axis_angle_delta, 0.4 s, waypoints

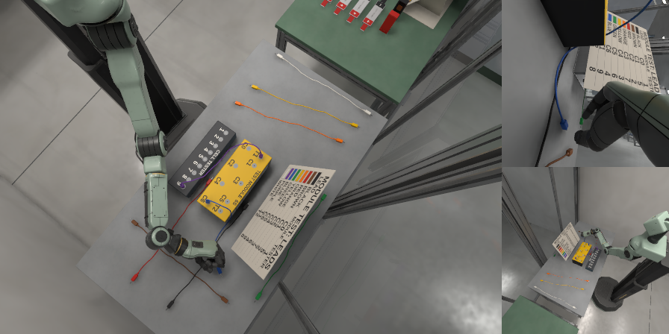R 736 -364 62, 70 -33 -63, 48 88 7, 16, tips 19 31 149, 21 81 150, 8 53 89, -13 49 79. Base. Camera 761 -192 1289, -14 17 -98, 76 65 0

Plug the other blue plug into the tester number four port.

position: 0.9 -0.3 -4.7; rotation: -0.82 0.12 0.56 2.0; gripper: 1.6; thumb: 0.0 0.0 0.0; index: 0.0 0.0 0.0; middle: 0.0 0.0 0.0; ring: 0.0 0.0 0.0
base: 0.0 0.0 0.0
